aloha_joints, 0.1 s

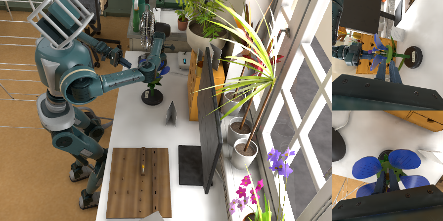R joints 91 6 -90 63 -89 91 53, 538 2 963, -1 0 -100, 7 -100 0, 11. L joints 27 70 -58 130 -140 5 -73, 401 109 945, 54 -80 -24, -14 20 -97, 11. Torso joints 386. Base. Camera -127 -1315 2111, 35 61 -71, 89 -44 6
[0.468, 1.220, -1.018, 2.271, -2.437, 0.080, -1.279, 0.10, 1.588, 0.098, -1.565, 1.095, -1.552, 1.587, 0.926, 0.10, 0.386, 0.000, 0.000, 0.000]

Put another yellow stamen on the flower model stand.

[0.469, 1.220, -1.018, 2.270, -2.437, 0.080, -1.279, 0.10, 1.581, 0.098, -1.569, 1.095, -1.556, 1.581, 0.926, 0.07, 0.386, 0.000, 0.000, 0.000]
